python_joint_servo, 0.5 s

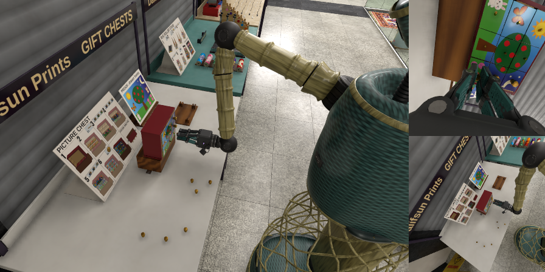R joints 108 32 10 125 -15 104 67, 691 -353 109, 97 -22 0, 0 0 100, 9. Torso joints 701. Base. Camera 621 647 987, -3 -75 -66, -100 0 5
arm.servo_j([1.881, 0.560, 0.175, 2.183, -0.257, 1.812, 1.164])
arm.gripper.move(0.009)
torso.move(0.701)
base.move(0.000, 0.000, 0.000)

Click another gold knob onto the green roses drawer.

arm.servo_j([1.885, 0.560, 0.177, 2.166, -0.254, 1.790, 1.166])
arm.gripper.move(0.000)
